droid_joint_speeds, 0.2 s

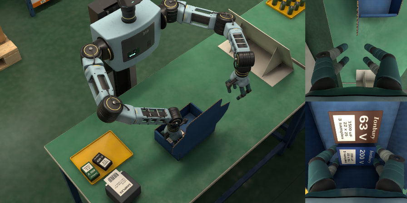R joints 81 26 -110 88 82 -65 65, 469 -91 826, 1 0 -100, 100 1 1, 80, tips 19 -48 131, 19 49 131, -19 48 131, -19 -48 131. L joints 86 36 -73 75 -97 103 -142, 564 217 1062, 0 0 -100, -100 0 0, 36, tips 19 26 131, 19 -26 131, -19 -26 131, -19 26 131. Torso joints 739. Base. Camera 1189 -815 2500, -47 39 -80, 65 76 -1

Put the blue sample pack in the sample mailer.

[0.12, 0.08, 0.07, 0.17, 0.05, -0.13, 0.04, 0.16, 0.000, -0.047, -0.001, 0.000, 0.043, -0.001, 0.000, 0.039, -0.001, 0.000, -0.042, -0.001, 0.00, 0.00, 0.00, 0.00, 0.00, 0.00, 0.00, 0.68, 0.000, 0.000, 0.000, 0.000, 0.000, 0.000, 0.000, 0.000, 0.000, 0.000, 0.000, 0.000, 0.000, 0.000, 0.000, 0.00]
